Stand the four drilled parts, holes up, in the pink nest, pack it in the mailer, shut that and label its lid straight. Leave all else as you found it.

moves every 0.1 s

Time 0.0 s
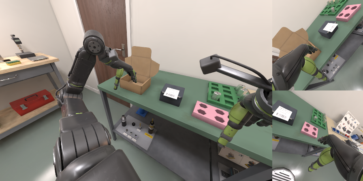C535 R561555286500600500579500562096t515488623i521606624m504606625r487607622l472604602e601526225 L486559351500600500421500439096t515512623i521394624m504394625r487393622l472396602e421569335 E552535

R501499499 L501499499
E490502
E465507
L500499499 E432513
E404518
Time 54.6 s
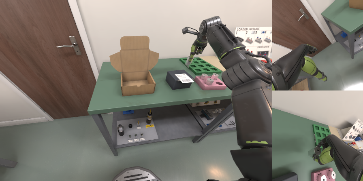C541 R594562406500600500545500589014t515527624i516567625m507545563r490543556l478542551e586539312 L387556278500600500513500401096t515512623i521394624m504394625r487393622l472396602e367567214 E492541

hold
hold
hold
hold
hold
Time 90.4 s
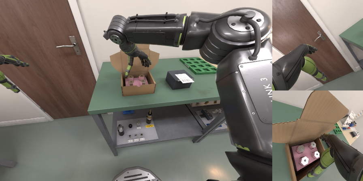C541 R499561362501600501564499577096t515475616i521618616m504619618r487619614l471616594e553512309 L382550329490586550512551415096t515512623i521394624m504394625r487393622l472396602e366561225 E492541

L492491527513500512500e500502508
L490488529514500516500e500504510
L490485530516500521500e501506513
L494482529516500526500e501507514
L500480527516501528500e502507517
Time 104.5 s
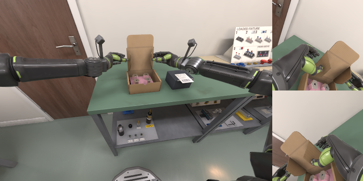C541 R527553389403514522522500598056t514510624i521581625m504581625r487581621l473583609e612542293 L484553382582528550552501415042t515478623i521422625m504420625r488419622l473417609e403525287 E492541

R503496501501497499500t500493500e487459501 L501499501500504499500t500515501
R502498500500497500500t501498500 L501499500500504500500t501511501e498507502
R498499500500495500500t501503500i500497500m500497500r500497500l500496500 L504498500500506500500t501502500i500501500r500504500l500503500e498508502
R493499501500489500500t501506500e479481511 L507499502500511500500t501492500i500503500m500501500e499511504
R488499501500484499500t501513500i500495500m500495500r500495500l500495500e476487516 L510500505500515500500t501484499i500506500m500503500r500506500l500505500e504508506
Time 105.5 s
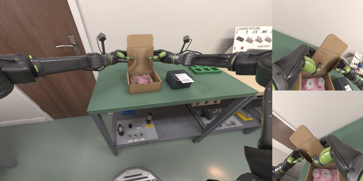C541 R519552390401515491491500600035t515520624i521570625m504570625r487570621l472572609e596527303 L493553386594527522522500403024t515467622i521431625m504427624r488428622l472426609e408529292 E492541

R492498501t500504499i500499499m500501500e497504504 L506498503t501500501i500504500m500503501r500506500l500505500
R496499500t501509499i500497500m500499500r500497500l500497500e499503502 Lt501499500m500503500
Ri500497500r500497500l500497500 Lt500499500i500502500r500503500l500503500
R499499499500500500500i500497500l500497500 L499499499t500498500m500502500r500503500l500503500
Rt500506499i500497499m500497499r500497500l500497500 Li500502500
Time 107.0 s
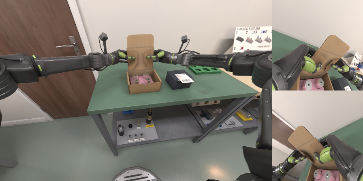C541 R517552390401515491491500600007t515539622i521560625m504561624r487560621l472561609e595529304 L495553386594527522523500403015t515467623i521438624m504435625r488439622l472437609e410529293 E492541

Rt501507498i499491497m500497500r500498500l500498500 Lm500501500r500501500
Rt501507498i500490497m500497499r500497500l500497500 Lt501495499i500502500
Rm500497500 Lt500496499i500501500
Rt501508498i500490497r500498500 Lt500495499i500502500m500501500r500502500l501502500
Rt500509497m500497499r500498500l501499500 Lm500502500
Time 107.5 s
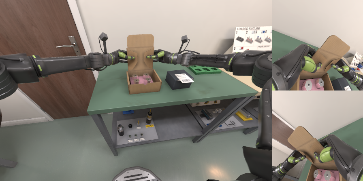C541 R518552390401515491491500600005t516539622i521559625m504558624r487556621l472558609e595529304 L494553387594527522523500403012t515465623i521440625m504437625r488440622l472438609e410529293 E492541

Rt500510497i499489497l501498500
Ri499489496m500496499r500498500 Lt501495499i500502500r500501500l500501500
Rt501511497r500497499 Lm500501500r500501500l500501500
Ri499488496l500499500 Lm500501500r500502500l500502500
Rt501512496 Lt500495499i500502499m500502500
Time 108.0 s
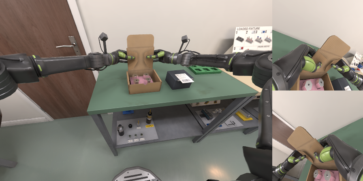C541 R518552390401515491491500600004t515538623i521558625m504557624r487555622l473556609e595529304 L494553387594527522523500403008t516463623i521441625m504439625r488443622l473441609e410529293 E492541

hold
Ll500501500
Li500503500m500501500r500501500
R499499498 Lt500495499l500501500
R500499497t500510496i500490496l500499500 L499498497
R501499496t500507498i500493498m500498499 L499498495t500496499i500502499
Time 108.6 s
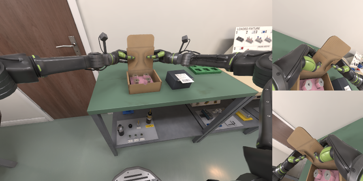C541 R518552390401515491491500600004t515538623i521558625m504557625r487555622l473555609e595529303 L494553386594527522523500403006t515463624i521442625m504441625r488444622l473442609e410529293 E492541

R503498494t500502500i500498500m500499500r500499500l500501500 L500499493500501500500t500499500i500500499
R506498493500501499500t500499500i499502500m500502500r500501500l500502500 L499499492t500501500i500499500m500499500r500499500l500499500
R511497494t500497500i499504500m500504500r500503500l500502500 L495499492t500503500i500497500m500497500r500497500l500497500
R516497496501501500500t500501500i500501500m500500499r500499499l500499500e511504493 L489499492500501500500t500500499i500499500m500499500r500500499l500499500
R522497499t500500499i500501500m500501500r500500499l500501500e511507494 L481498493t500500499i500498500m500497500r500499499l500498500
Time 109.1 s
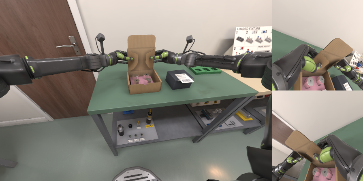C542 R523552388401515492492499600011t515534624i520560626m504560625r487558622l472558610e600529300 L492553383594527521521500402013t515466624i521439625m504439625r488440622l472440609e406529291 E492541

R528498501500501500500t501495499i500507500m500506500r500509499l499509500e509505495 L473498493t500505499i500493500m500493500r500492500l500492500
R533498503t500479500i500519500m500515501r500525499l500523500e509506495 L467499493t500521500i500480500m500485500r500478499l500481501
R534497504t500490501i500506500m500506501r501511500l500508500e507506496 L463499493t500524500i500478500m500482500
R529494505502501498500t500487501i501511500m500512501r501511500l501512499e504503498 L462498491500498500500t500516500i500487500l501487499
R521489505504503495500t500494500m500509500l501508499 L461497486499495500500t500503500i500499500m500496500r500498500l500495499
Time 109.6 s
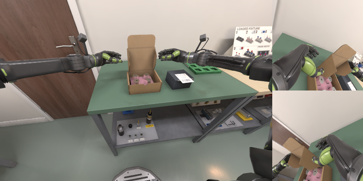C542 R540550391402517494494498600042t515518625i521575626m504574626r487577622l472576610e604531297 L473552379593527523524500403055t515489624i521417625m504419625r488418621l473419610e396527283 E492541

R509480504508505492500 L460493478499492500500l500497499
R499474503510507490500 L460491472500488501500m500501500e468502465
R493472503511508488500 L460491469500487501500e467508462
R493472503512508488500 L463492470500488501500
R494473504512508488500 L473493478500490501500
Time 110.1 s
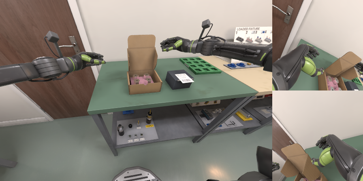C541 R540538394407535512505478598050t515514624i521579626m504579626r488580622l473582609e605523294 L453548366586528542544500410051t515486624i521420625m504420625r488420621l473418609e380529264 E492541

R494473505512509488500 L484496486500494501500
R494472505512509488500 L493497494
R494472504511508489500
R494472504511508489500
R493473503512508488500
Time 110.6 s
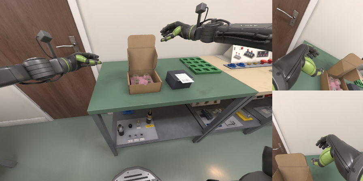C541 R537525398420549535512456589050t515514624i521579626m504579626r488580622l473582609e600513290 L450548364584529545547500412051t515486624i521420625m504420625r488420621l473418609e377530260 E492541

R493473503512508488500 L500499499500499500500
R493472503512508489500
R493474503512509489500
R490477503512509488500
R484483500511508488500
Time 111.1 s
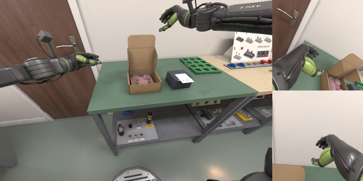C541 R533512401439555558513435575050t515514624i521579626m504579626r488580622l473582609e593503288 L450548364584529546548500412051t515486624i521420625m504420625r488420621l473418609e377530260 E492541

R479490496511508488500e488491500
R475495493512508488500
R474497492512508489500
R472497492512508489500e486498508
R471497492511509488500e485499510
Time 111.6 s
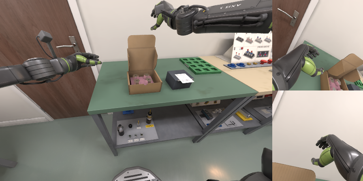C541 R520510399462551577507418557050t515514624i521579626m504579626r488580622l473582609e587500289 L450548364584529546548500412051t515486624i521420625m504420625r488420621l473418609e377530260 E492541

R472497492511508488500e482500511
R473497493512508489500e480500512
R473497493512508489500e479502513
R474498492511507489500e479503513
R482499494508505492500e484503510
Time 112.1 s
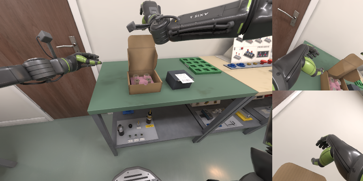C541 R506510396483539590496408539050t515514624i521579626m504579626r488580622l473582609e576500295 L450548364584529546548500412051t515486624i521420625m504420625r488420621l473418609e377530260 E492541

R489498496505503495500e490503507
R496498498502502498500
hold
hold
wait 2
R502499499
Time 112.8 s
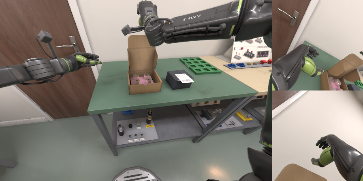C541 R505509396487537592494407537050t515514624i521579626m504579626r488580622l473582609e574501297 L450548364584529546548500412051t515486624i521420625m504420625r488420621l473418609e377530260 E492541

R503499499 L502499499
R503499499 L503499499
hold
hold
hold
R501502502
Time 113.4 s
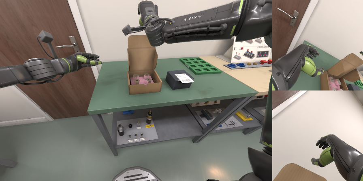C541 R505509396487537592494407537050t515514624i521579626m504579626r488580622l473582609e574501297 L451548364584529546548500412051t515486624i521420625m504420625r488420621l473418609e377530260 E492541

R501506505e501510509
R502511502501501500500e505515511
R503514496e509517511
R503512489503500501500e513516509
R503508483505500501500e512512505
